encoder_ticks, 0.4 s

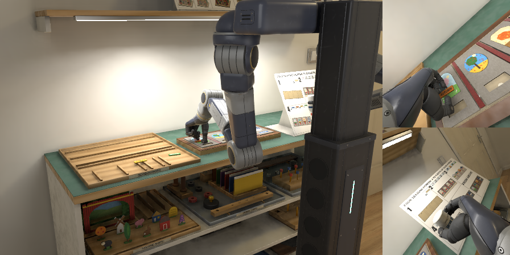R joints -25 -66 48 116 16 13 111, 326 -423 1002, 89 40 -23, 41 -91 0, 32, tips 15 22 124, 23 69 125, 6 70 125, -10 42 57, -22 41 53. L joints -60 13 43 99 -17 -73 11, 478 67 861, 0 0 -100, -100 5 0, 12, tips 18 -28 106, 18 -66 107, 7 -43 74, -10 -40 66, -21 -39 60. Torso joints 627. Base. Camera -711 851 1337, 82 -51 -28, -53 -85 -1
1760,1302,2589,3364,2229,2198,3306,32,15,22,124,23,69,125,6,70,125,-10,42,57,-22,41,53,1362,2201,2541,3178,1854,1223,2178,12,18,-28,106,18,-66,107,7,-43,74,-10,-40,66,-21,-39,60,627,0,0,2048

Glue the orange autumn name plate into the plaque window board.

1760,1302,2589,3364,2229,2197,3306,17,15,29,123,22,65,125,7,66,124,-10,43,57,-21,41,53,1363,2200,2541,3176,1855,1225,2179,5,18,-33,106,18,-62,108,7,-43,74,-10,-41,66,-21,-39,60,627,0,0,2048
